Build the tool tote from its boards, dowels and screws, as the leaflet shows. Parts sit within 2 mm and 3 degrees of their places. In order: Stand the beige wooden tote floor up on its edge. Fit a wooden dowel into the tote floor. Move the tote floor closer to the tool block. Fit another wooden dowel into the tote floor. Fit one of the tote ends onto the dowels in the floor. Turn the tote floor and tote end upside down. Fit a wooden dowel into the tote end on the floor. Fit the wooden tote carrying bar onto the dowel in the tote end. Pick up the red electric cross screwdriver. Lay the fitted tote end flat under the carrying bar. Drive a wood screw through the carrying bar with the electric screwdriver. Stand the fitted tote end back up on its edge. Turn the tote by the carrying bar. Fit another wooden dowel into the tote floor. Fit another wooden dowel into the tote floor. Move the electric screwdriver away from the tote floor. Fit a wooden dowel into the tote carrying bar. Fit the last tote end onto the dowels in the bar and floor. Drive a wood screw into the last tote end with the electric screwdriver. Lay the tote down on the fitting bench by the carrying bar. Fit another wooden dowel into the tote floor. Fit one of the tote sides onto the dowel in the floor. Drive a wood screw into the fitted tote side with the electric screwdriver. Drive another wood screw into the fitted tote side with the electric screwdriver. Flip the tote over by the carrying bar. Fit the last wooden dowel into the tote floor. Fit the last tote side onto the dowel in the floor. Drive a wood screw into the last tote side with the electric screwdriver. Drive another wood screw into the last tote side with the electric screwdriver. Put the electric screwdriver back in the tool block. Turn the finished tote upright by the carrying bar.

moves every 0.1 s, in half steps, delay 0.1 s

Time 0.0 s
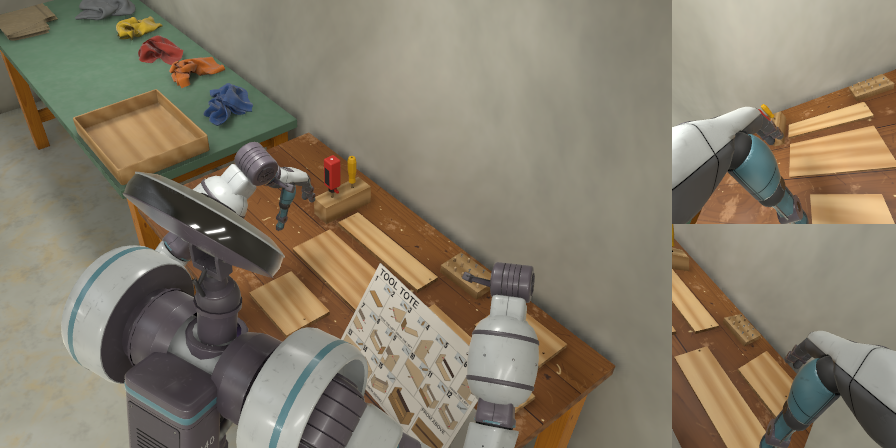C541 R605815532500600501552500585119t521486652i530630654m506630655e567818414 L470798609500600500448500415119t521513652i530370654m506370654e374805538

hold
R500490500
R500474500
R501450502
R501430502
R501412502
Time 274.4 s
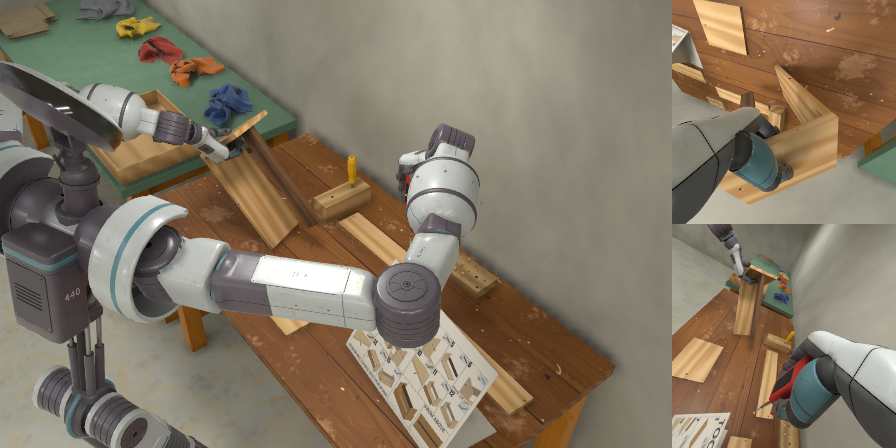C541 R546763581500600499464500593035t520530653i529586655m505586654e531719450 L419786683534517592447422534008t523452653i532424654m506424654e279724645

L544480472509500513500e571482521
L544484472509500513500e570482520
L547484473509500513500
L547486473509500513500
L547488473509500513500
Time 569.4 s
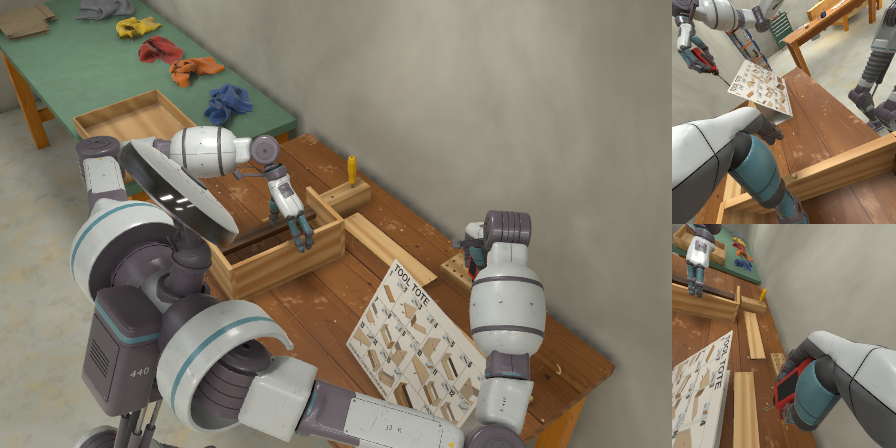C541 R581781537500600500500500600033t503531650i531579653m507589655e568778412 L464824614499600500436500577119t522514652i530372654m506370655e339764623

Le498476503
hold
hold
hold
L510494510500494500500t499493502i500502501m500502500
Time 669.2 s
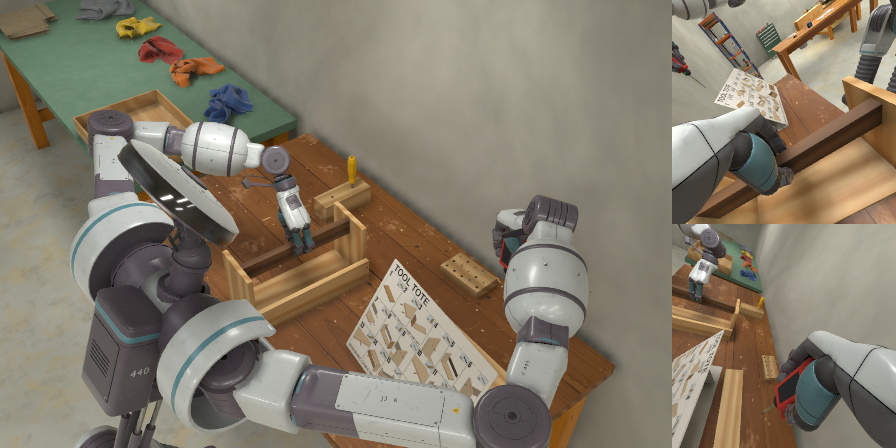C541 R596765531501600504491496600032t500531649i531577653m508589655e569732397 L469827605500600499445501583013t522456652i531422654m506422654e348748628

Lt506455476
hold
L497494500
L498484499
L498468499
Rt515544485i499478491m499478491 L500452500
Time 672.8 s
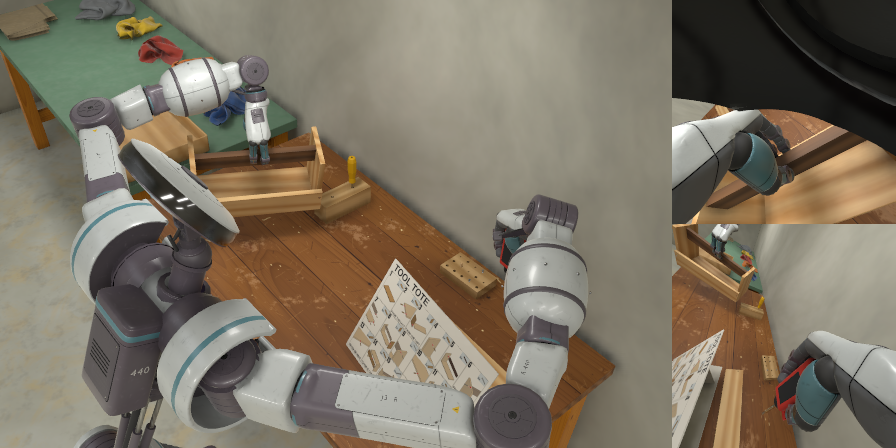C541 R596765531501600504491496600031t499531649i530577653m508589655e569732397 L439789665492596525472474592013t522457653i535424654m506421654e342738625

L456514532505482504500e476506489
L456516529506480502500e473506490
L455520527506480502500
L458522523505482504500
L459520522503482502500
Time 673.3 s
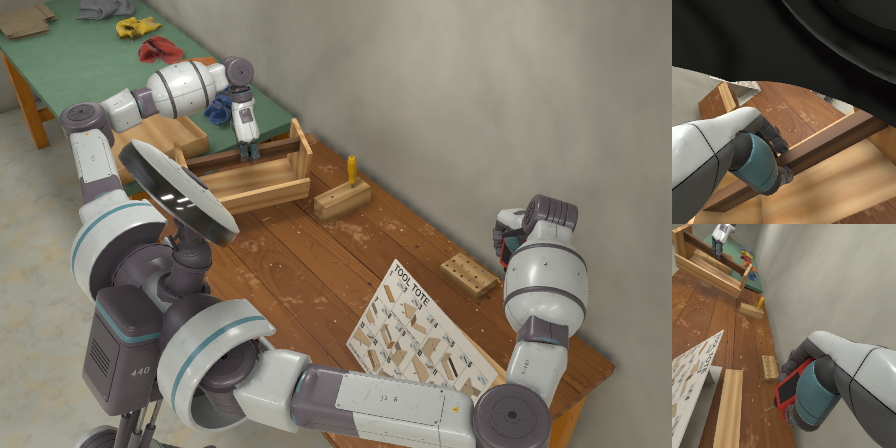C541 R596766531500600504491496600031t499531649i530577653m508589655e569733397 L427795675486595527458470585013t521456653i531424654m505422654e336740622

L460522520503482502500
L460526520503482502500
L465526517506484502500
L473526513504486501500
L482530507503490502500
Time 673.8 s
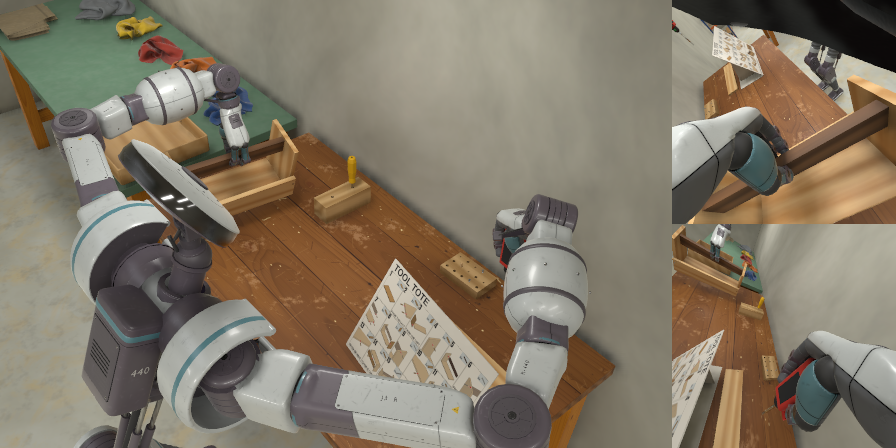C541 R596766531501600504491496600031t499531649i530577653m508589655e569732397 L417804681481594527445467577013t521456653i531423654m505422654e330743620

L492530501
L498528499t505455476
L500522497
L501514496
L501506496
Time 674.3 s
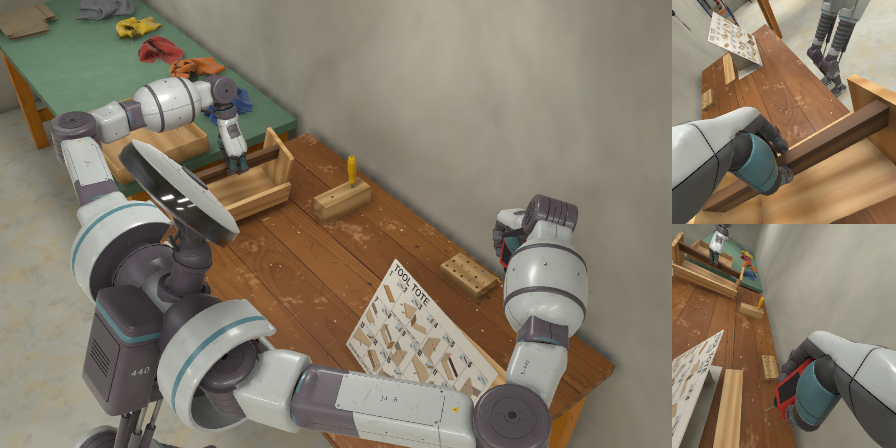C541 R596766531501600504491496600031t499531649i530577653m508589655e569732397 L414813682479594526442466574013t521456653i531423654m505422654e329744619

Rt518544486
hold
hold
hold
hold
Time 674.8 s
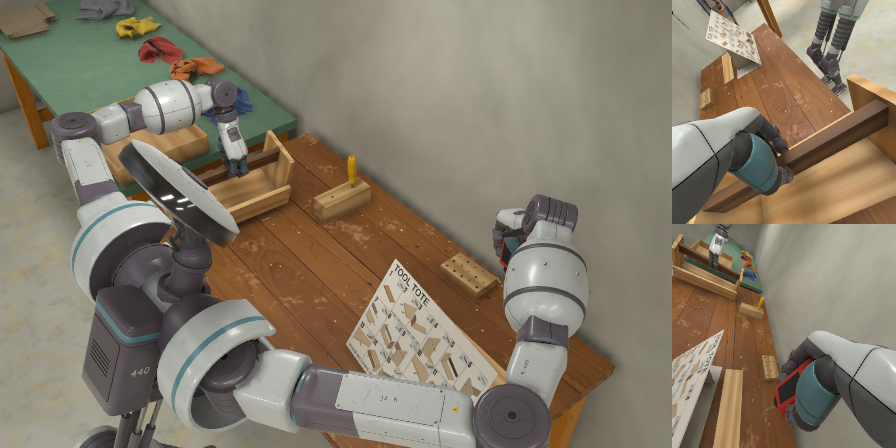C541 R596766531501600504491496600031t499531649i530577653m508589655e569732397 L414816682479594526442466574013t521456653i531423654m505422654e329745619

L501488496
hold
L501488496
hold
hold
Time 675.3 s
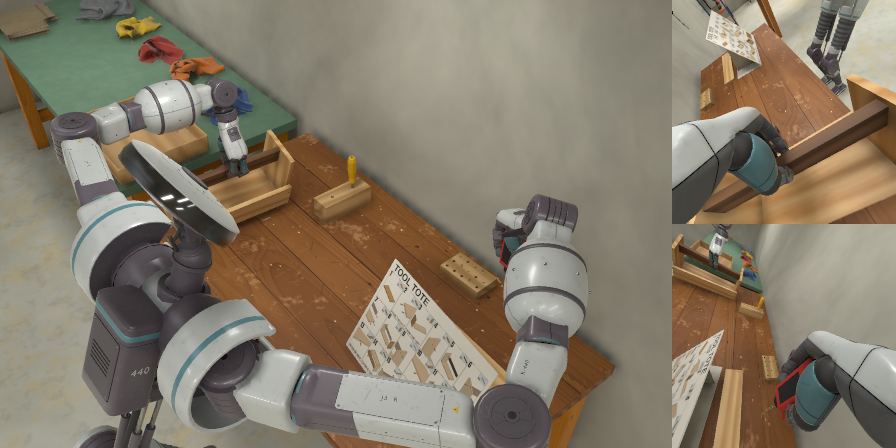C541 R596766531501600504491496600031t499531649i530577653m508589655e569732397 L414815682479594526442466574013t521456653i531423654m505422654e329745619

hold
hold
hold
hold
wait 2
L501498496504500501500
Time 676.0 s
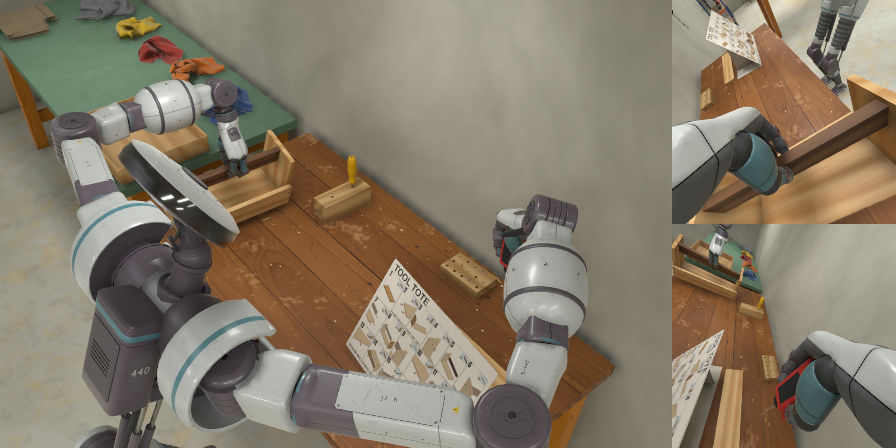C541 R596766531501600504491496600031t499531649i530577653m508589655e569732397 L414815682479594526442466574013t521456653i531423654m505422654e329745619

L500506493507498500500
L500510493507498500500
L502510494506498499500t506455477i498530486
L502510494506498499500
L500508493506498499500
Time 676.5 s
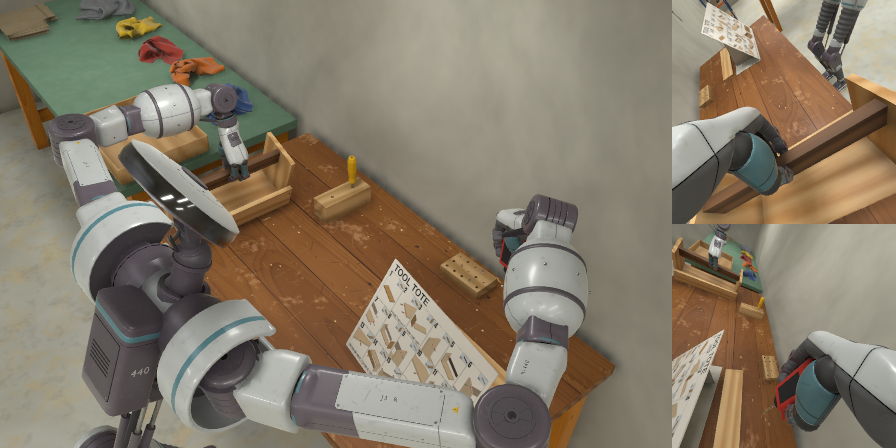C541 R596766531501600504491496600031t499531649i530577653m508589655e569732397 L415820682479593530441464572013t519457653i526423653m505422654e327746618

L501500496t509455476i503528488
L501494496503500500500
hold
Lt507454476m501515494
L500490497
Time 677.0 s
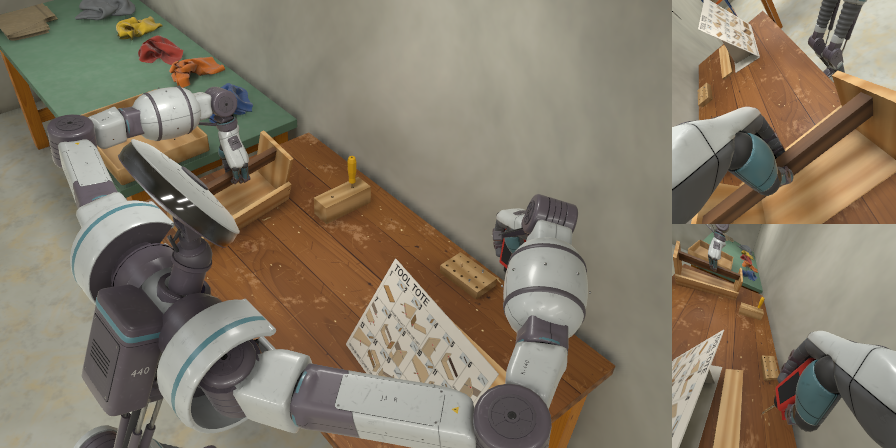C541 R596766531501600504491496600031t499531649i530577653m508589655e569732397 L415821681480593531440463571013t521457653i524423653m505424654e327746618

hold
hold
L500494497
L500498497
hold
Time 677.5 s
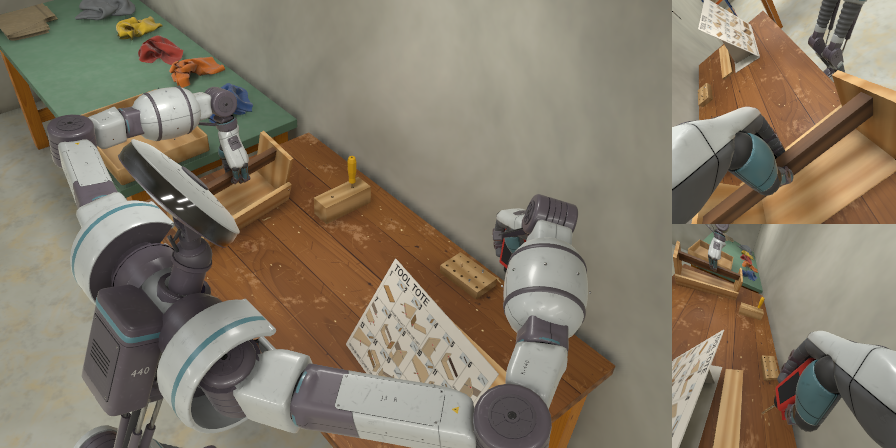C541 R596766531501600504491496600031t499531649i530577653m508589655e569732397 L415822682480593531440463571013t521457653i524423653m505424654e327746618

hold
L504498491506500502500
L509504484509500504500
L514504478511500506500t506454476i505529488
L516504475511500508500
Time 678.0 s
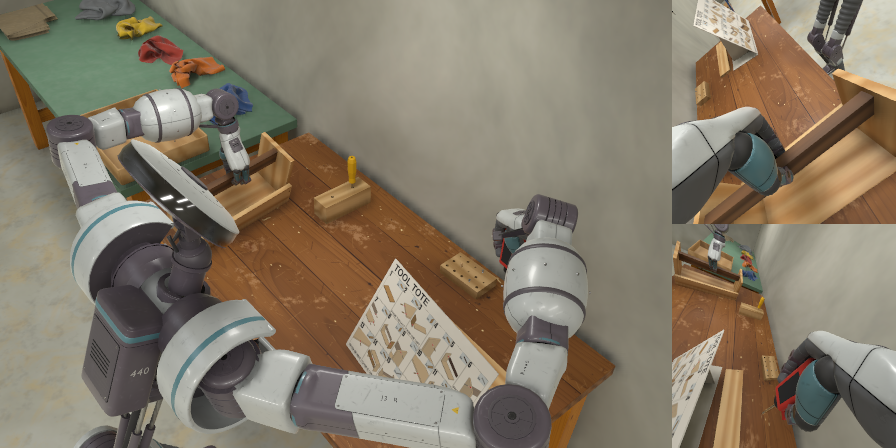C541 R596765531501600504491496600031t499531649i530577653m508589655e569732397 L416822680479591534441460570013t520457653i524424653m505425654e327746618

L517506473513500510500e503494502
L519508471514500511500
L518510469514500511500
L517510468514500511500
L517512467513500512500
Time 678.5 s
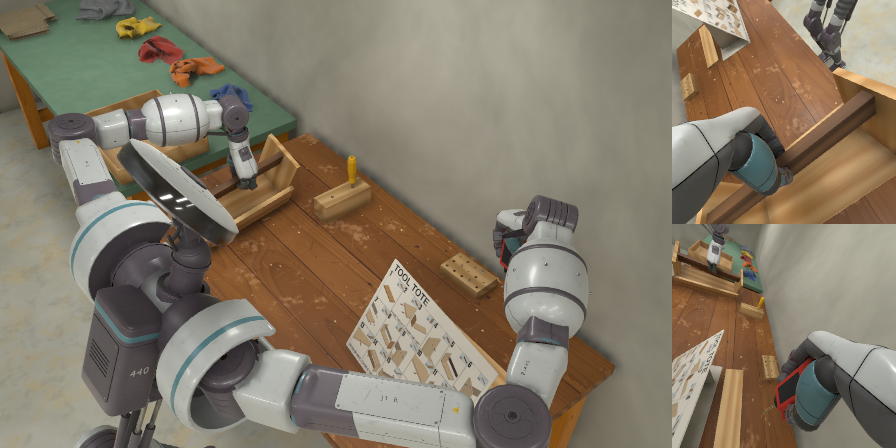C541 R596766531500600504491496600031t499531649i530577653m508589655e569732397 L422822674471584546445446564013t519458653i524424653m505425654e328745619

L515514469513502512500t506453475
L515516469514502511500
L514518468514500511500
L512520467513500512500
L511520468513500512500
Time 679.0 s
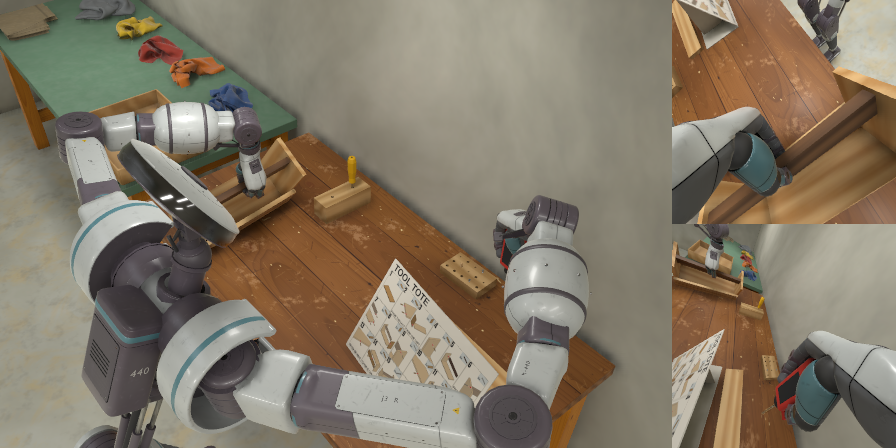C541 R596766531500600504491496600031t499531649i530577653m508589655e569732397 L427823668464575555450435557013t519458653i524424653m505425654e331745620

L511522471513500512500
L510524473513500512500
L510526470513500512500e528498513
L509526472515500514500e528498513
L507528473515500514500e532500514
